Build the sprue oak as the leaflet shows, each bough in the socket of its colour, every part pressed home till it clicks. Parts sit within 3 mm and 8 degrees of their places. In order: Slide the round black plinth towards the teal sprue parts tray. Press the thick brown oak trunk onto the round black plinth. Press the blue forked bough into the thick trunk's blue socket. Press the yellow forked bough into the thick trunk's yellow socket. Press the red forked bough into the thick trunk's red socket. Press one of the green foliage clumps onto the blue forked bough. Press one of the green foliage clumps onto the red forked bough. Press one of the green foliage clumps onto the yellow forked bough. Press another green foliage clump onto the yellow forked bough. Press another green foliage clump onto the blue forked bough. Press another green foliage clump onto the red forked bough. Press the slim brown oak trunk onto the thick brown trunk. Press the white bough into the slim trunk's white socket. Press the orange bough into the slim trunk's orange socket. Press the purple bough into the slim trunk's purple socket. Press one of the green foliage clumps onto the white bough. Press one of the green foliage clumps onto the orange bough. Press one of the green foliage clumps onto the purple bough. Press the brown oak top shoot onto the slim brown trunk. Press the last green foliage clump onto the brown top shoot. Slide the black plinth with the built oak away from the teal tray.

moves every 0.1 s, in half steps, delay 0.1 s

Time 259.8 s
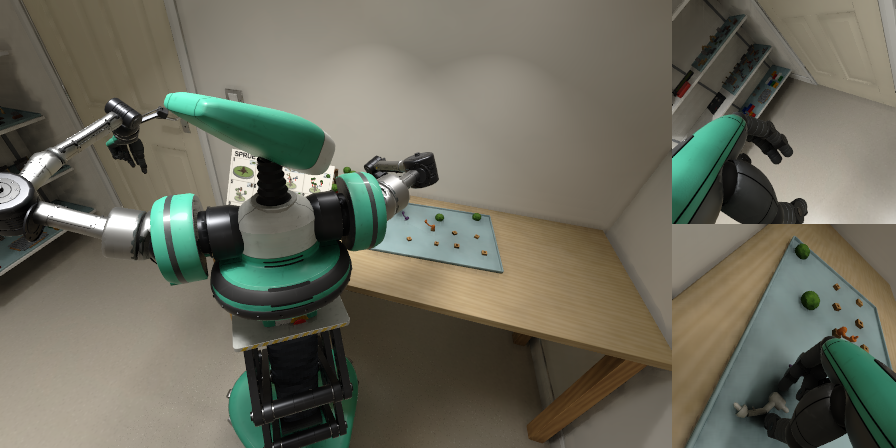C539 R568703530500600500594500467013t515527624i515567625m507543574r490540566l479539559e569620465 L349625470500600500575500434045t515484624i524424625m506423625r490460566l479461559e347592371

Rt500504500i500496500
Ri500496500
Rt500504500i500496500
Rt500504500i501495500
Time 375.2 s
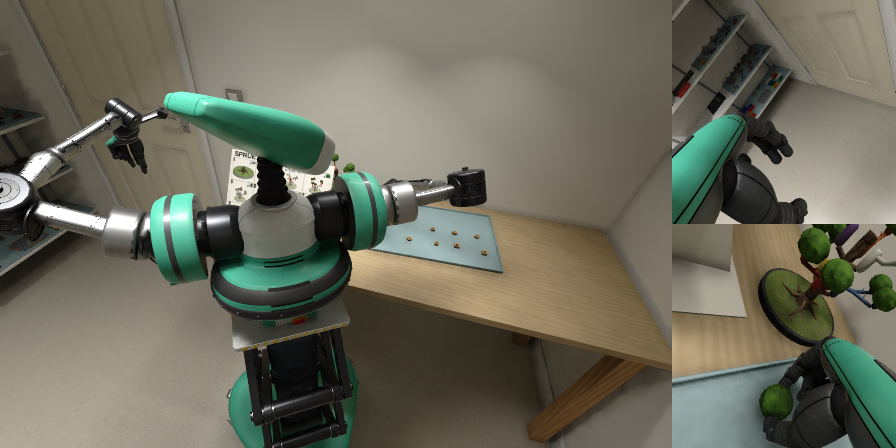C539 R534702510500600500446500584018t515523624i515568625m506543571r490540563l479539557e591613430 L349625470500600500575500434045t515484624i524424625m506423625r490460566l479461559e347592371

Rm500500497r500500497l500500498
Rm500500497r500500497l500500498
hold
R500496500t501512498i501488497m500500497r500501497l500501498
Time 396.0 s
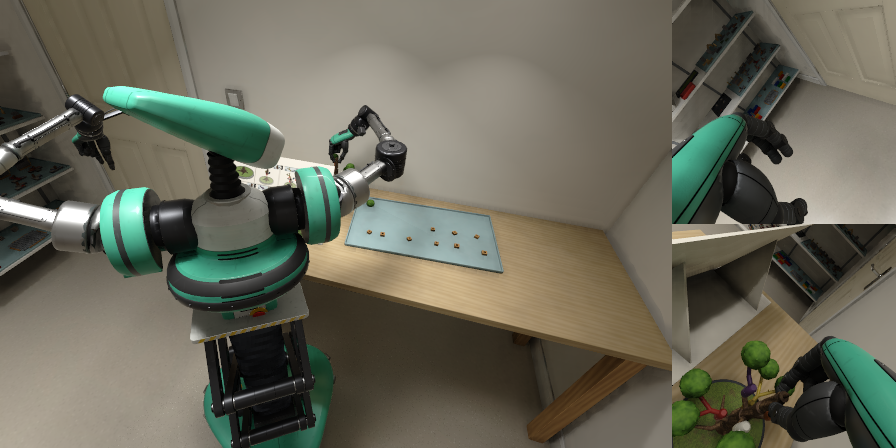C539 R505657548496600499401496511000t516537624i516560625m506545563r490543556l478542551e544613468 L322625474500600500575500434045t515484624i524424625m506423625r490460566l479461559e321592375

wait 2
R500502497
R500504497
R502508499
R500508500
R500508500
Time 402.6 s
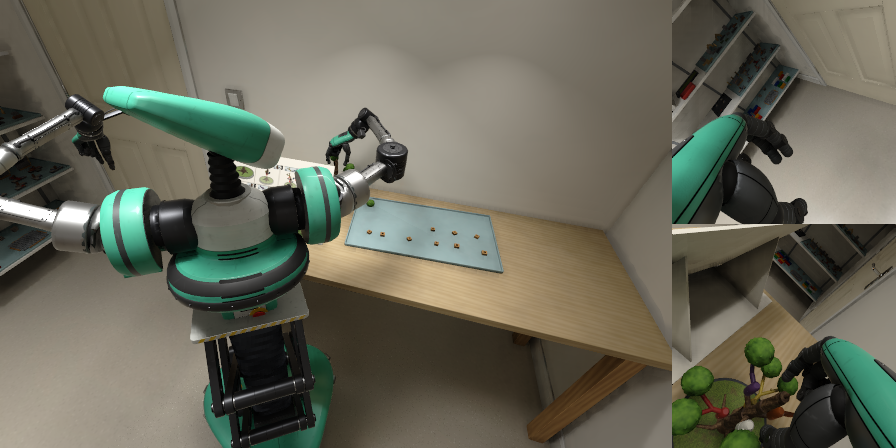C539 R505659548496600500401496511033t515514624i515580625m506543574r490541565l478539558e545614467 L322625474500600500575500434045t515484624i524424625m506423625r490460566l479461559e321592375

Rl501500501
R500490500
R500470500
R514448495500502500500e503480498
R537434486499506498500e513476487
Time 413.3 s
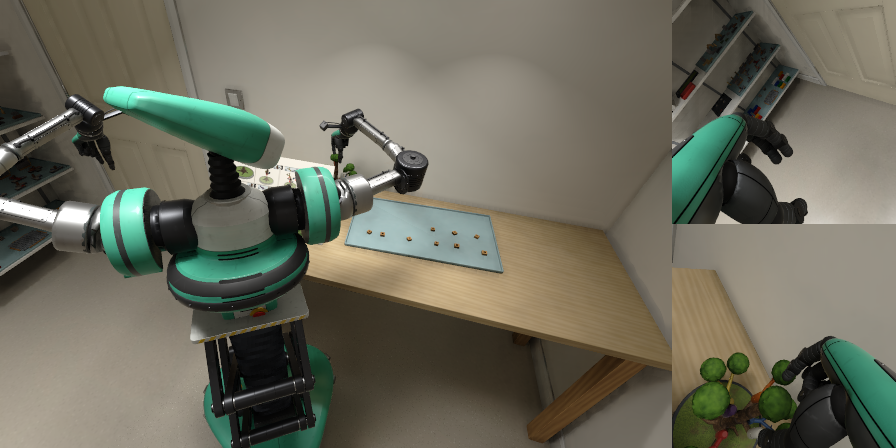C539 R505652549499600500469500595041t515508625i515585626m507544570r490541561l478540555e556614454 L322625474500600500575500434045t515484624i524424625m506423625r490460566l479461559e321592375

Rt500486498i501515498
Rr500500502
Rt500495499r500500502l500500502
hold
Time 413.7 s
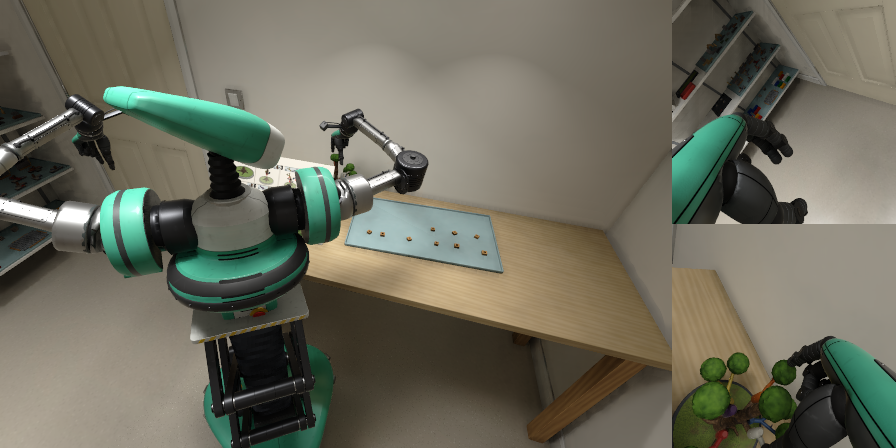C539 R505652549499600500469500595071t515488623i516606624m507544574r490541564l479540558e556614454 L322625474500600500575500434045t515484624i524424625m506423625r490460566l479461559e321592375

Rr500500502l500500502
hold
Rr500499501
Rr500499501
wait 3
R500490500
R500472500
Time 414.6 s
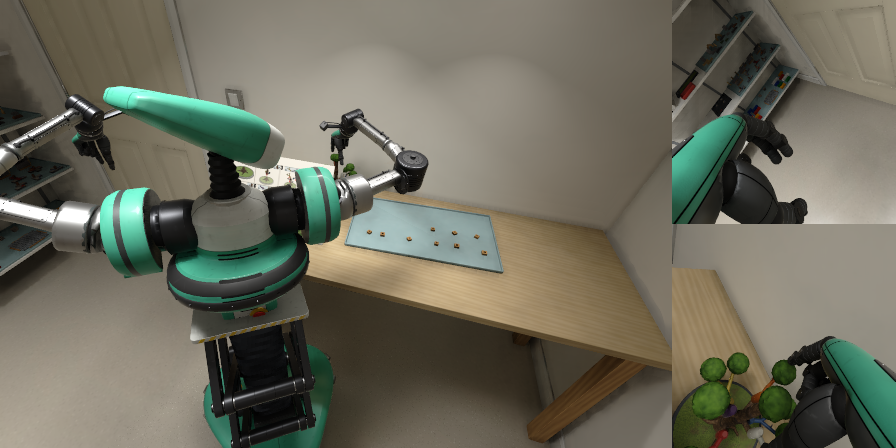C539 R505652549499600499469500595072t515487623i516606624m507544574r490540566l479540559e556614454 L322625474500600500575500434045t515484624i524424625m506423625r490460566l479461559e321592375

R520470500499504506500
R554490499495514516500
R589526495492522532500
R608558493492530542500
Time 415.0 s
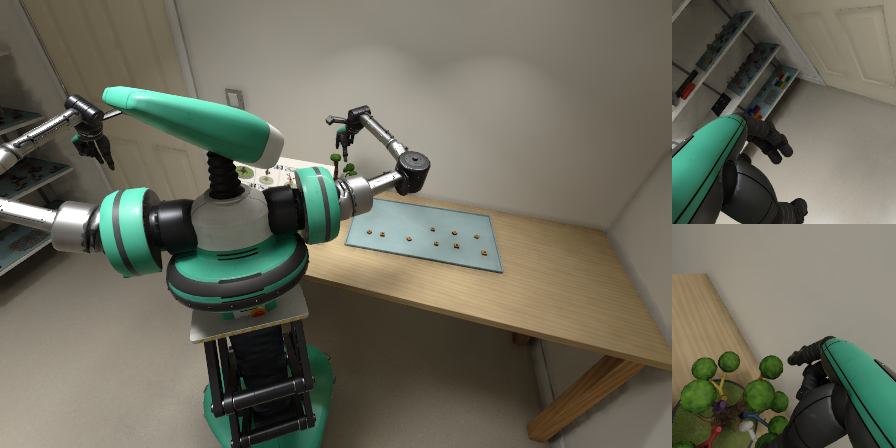C539 R511649548492600498475500597072t515487623i516606624m507544574r490540566l479540559e557614452 L322626474500600500575500434045t515484624i524424625m506423625r490460566l479461559e321592375

R608584490494534548500
R593600489495534549500
R560614492497530542500
R519626495500522530500
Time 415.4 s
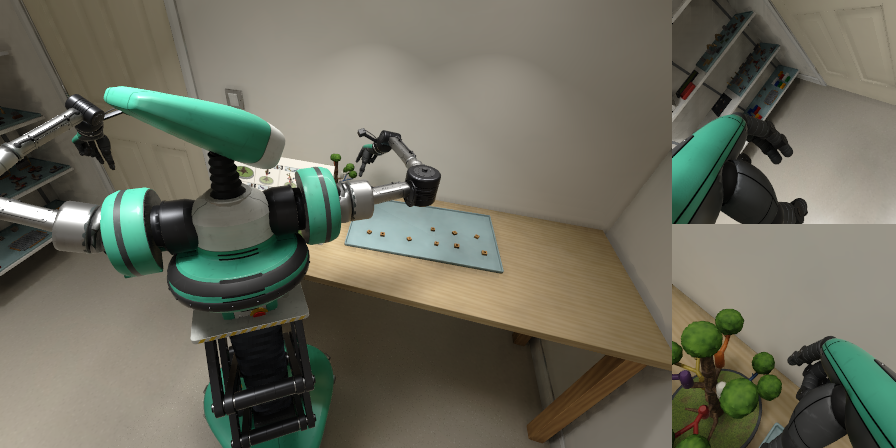C539 R531669547456590500499500600072t515487623i516606624m507544574r490540566l479540559e563619439 L323625474500600500575500434045t515484624i524424625m506423625r490460566l479461559e321592375

R489622499501514517500
R477608500
R476584501501502502500
R480560500
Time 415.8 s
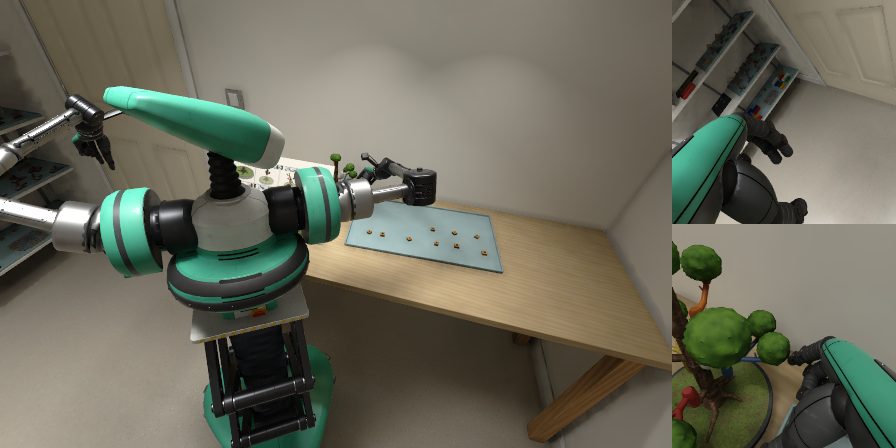C539 R528690547449586502505500600072t515487623i516606624m507544574r490540566l479540559e563620442 L322625474500600500575500434045t515484624i524424625m506423625r490460566l479461559e320592375

R487536500
R493516500
hold
hold
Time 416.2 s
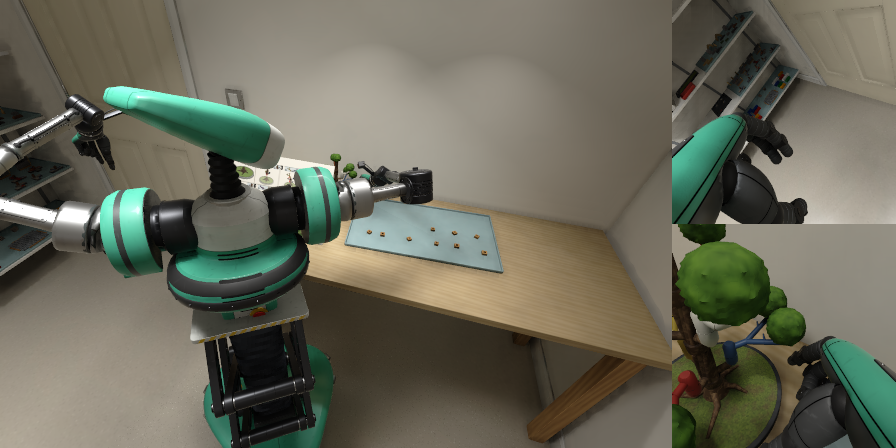C539 R526696547449586503506500600072t515487623i516606624m507544574r490540566l479540559e561622445 L322625474500600500575500434045t515484624i524424625m506423625r490460566l479461559e321592375

hold
R497510500
R494520499498500501500
R493528500
R493526500
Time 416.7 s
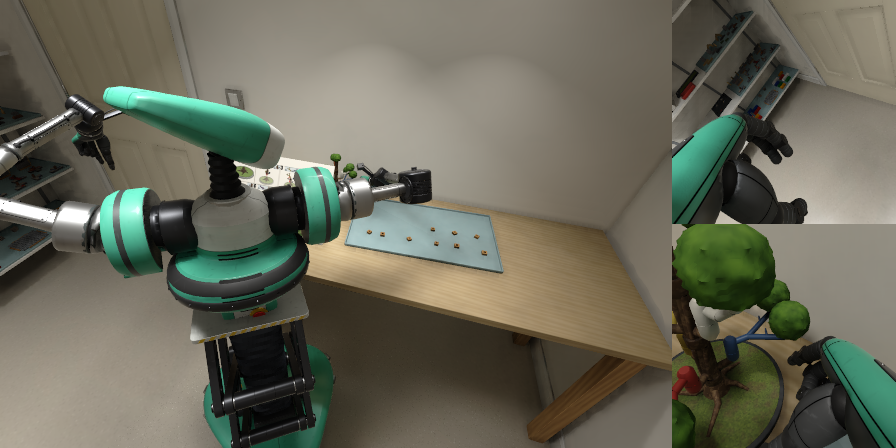C539 R525700547448586503506501600072t515487623i516606624m507544574r490540566l479540559e560623446 L322625474500600500575500434045t515484624i524424625m506423625r490460566l479461559e321592375

R493522500
R494516499
R497512500
R497508500
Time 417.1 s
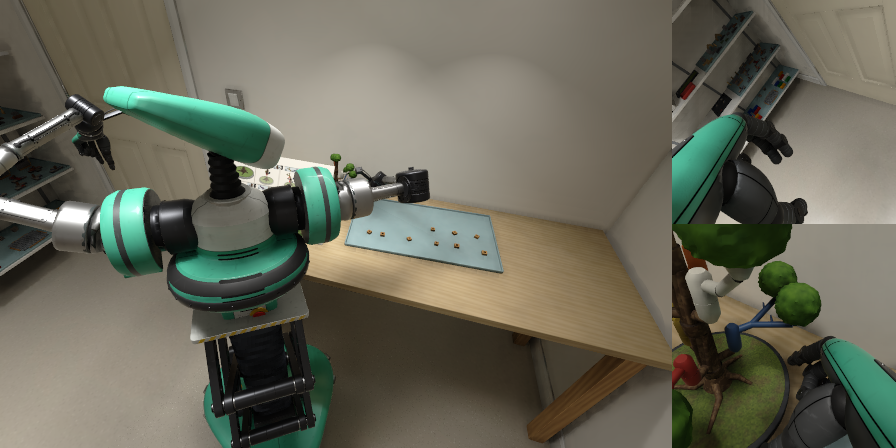C539 R524704547448586502506501600072t515487623i516606624m507544574r490540566l479540559e559624448 L322625474500600500575500434045t515484624i524424625m506423625r490460566l479461559e321592375

R496504501
R493502500
R490500503
R485498504
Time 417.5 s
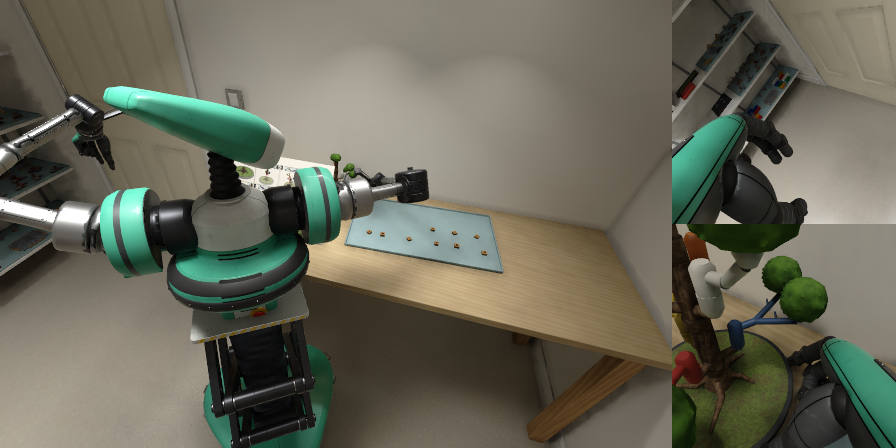C539 R523705547449586503506501600072t515487623i516606624m507544574r490540566l479540559e559624449 L322625474500600500575500434045t515484624i524424625m506423625r490460566l479461559e321592375

R482498506
R476498508501500502500
R467498510501500504500t503502501
R461500512t505504502
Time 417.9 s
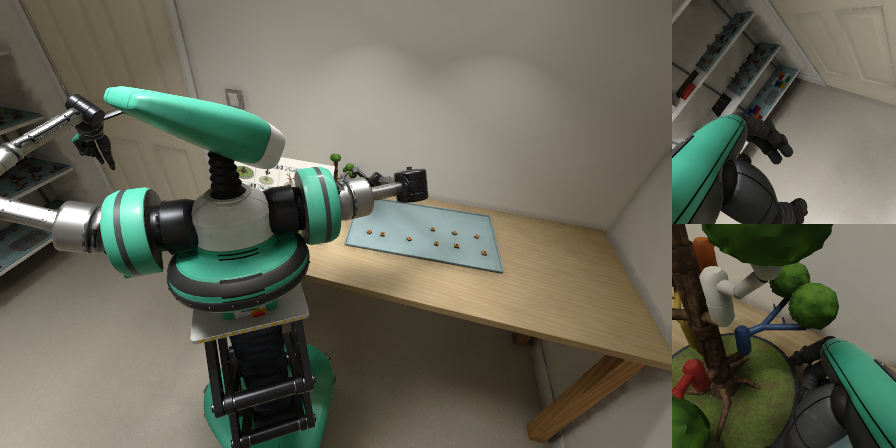C539 R519704549448585503506500600075t511485622i515606623m507544574r490540566l479540559e558624450 L323625474499600500575500434045t515484624i524424625m506423625r490460566l479461559e321592375

R463500514500502507500t506504502
R464498512500502507500t506505502
R470500510500502507500t506506502
R479498509t506506502
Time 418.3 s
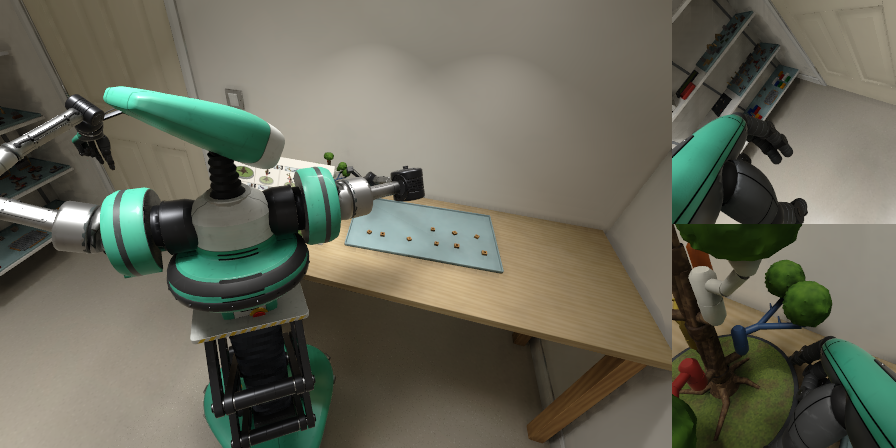C539 R513704551445583503506500600074t513486622i515607623m507544574r490540566l479540559e557625452 L322625474499600500575500434045t515484624i524424625m506423625r490460566l479461559e321592375

R489498506i500498501
R492498503501500502500
Rt505506502
Ri501498501
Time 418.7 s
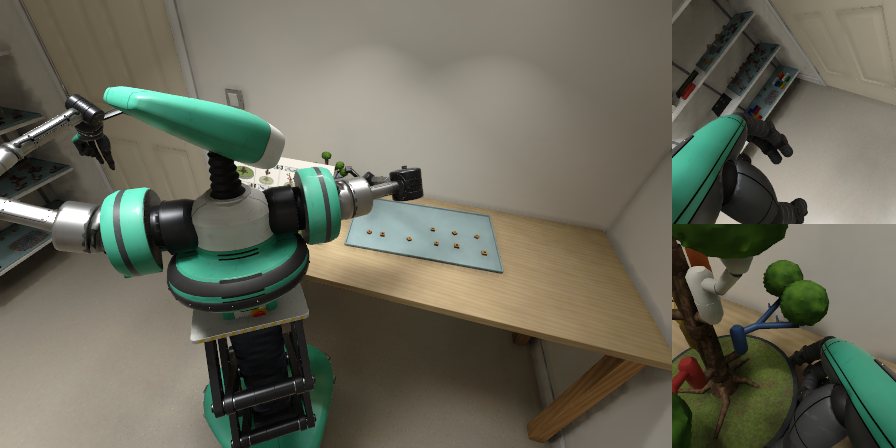C539 R511704551443582504506500600074t514486622i515607623m507544574r490540566l479540559e556625453 L323625474499600500575500434045t515484624i524424625m506423625r490460566l479461559e321592375

Ri501497501
R491498505t505507502
R485500507500502503500
R475500510499502506500
R470500510500502507500t505506502
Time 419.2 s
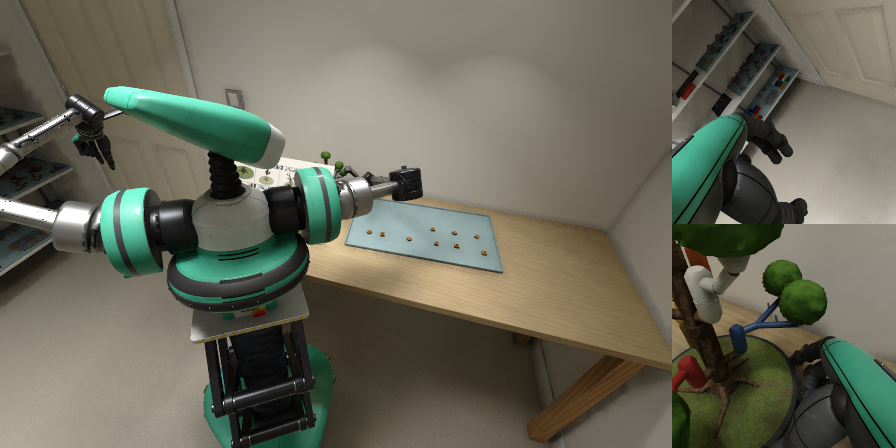C539 R510704552443582504507500600072t516488623i515606623m507544574r490540566l479540559e555626455 L323625474499600500575500434045t515484624i524424625m506423625r490460566l479461559e321592375

R461500515502502509500
R453502518501502512500i501497501
R443502521501502514500t504506501
R437502523501502514500t503506501
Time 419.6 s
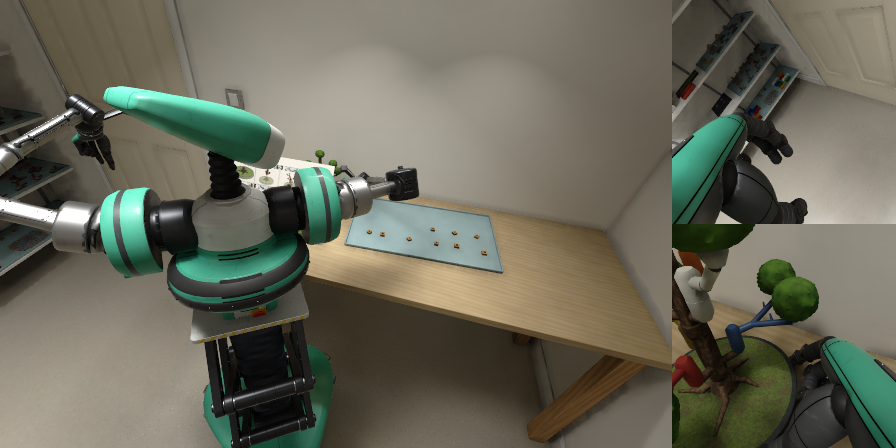C539 R502705555437578505508500600072t516488623i515606623m507544574r490540566l479540559e552629458 L323625474499600500575500434045t515484624i524424625m506423625r490460566l479461559e321592375

R431502525502502516500t503505501
R428502525502502516500t502503500i501496501e473536521
R428502525501502514500e470534520
R430500524500502510500e468524524
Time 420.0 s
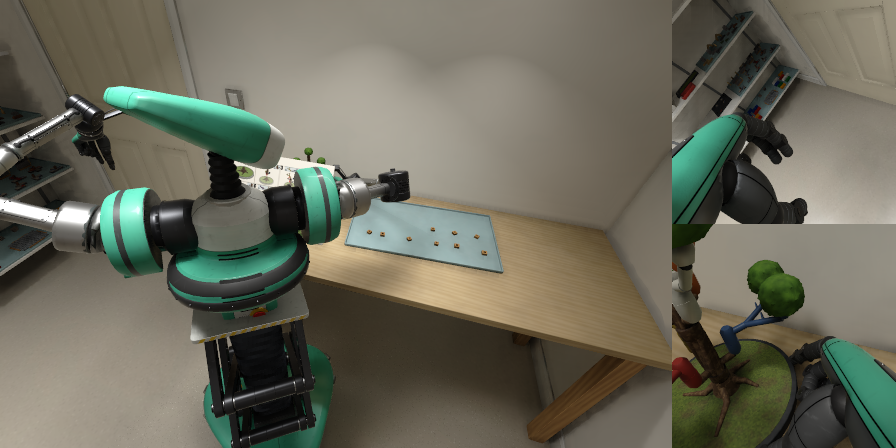C539 R490705559430571506508500600071t517489623i515606623m507544574r490540566l479540559e548633462 L322625474499600500575500434045t515484624i524424625m506423625r490460566l479461559e321592375

R433498524i501494502e466510531
R435498524501502502500t503503501i501493502e464500535
R441498522i500491503
R449498519t502504501i500491503
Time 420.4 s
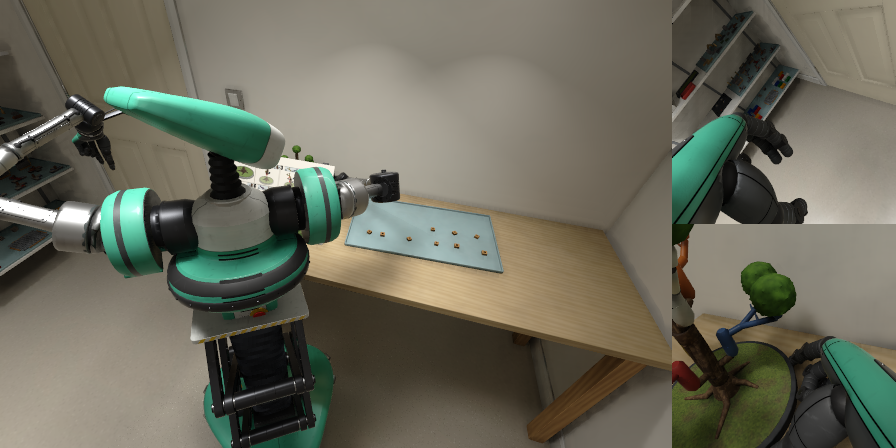C539 R476705564427568507509500600071t516488622i516604624m507544574r490540566l479540559e540636469 L323625474499600500575500434045t515484624i524424625m506423625r490460566l479461559e321592375

R457498516500502500500i501490502
R463500511i501491502
R469500509i501492502
R476500508t501504501i501493502
